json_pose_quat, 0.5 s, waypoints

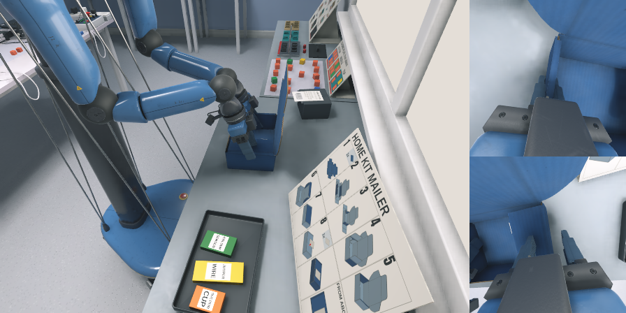R 483 -75 94, 34 3 -94, 6 -100 0, 54. L 479 157 22, 52 3 -85, 5 -100 0, 13. Base. Camera 584 -740 675, -17 72 -67, 98 19 -4
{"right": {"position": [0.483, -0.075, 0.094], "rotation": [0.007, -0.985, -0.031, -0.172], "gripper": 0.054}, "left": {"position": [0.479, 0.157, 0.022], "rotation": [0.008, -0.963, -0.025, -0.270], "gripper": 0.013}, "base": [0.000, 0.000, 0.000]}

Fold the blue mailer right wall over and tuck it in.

{"right": {"position": [0.489, -0.062, 0.067], "rotation": [0.007, -0.976, -0.028, -0.215], "gripper": 0.034}, "left": {"position": [0.479, 0.158, 0.008], "rotation": [0.008, -0.961, -0.024, -0.276], "gripper": 0.009}}
